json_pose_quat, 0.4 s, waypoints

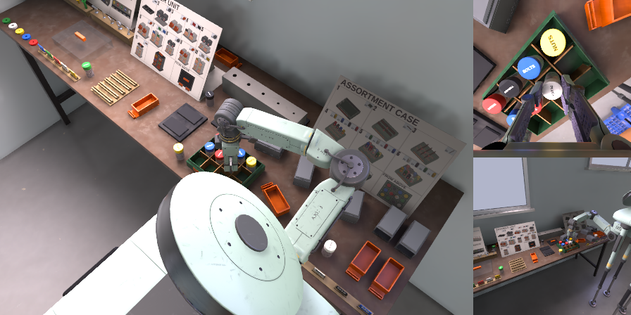R 507 355 65, 0 0 -100, -69 -72 0, 32. Base. Camera 0 -131 1143, 41 37 -83, 67 -74 0
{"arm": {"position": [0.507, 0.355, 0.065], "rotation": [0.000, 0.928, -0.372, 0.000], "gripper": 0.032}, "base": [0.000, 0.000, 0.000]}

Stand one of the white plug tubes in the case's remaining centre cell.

{"arm": {"position": [0.508, 0.354, 0.062], "rotation": [0.001, 0.926, -0.377, 0.001], "gripper": 0.043}}
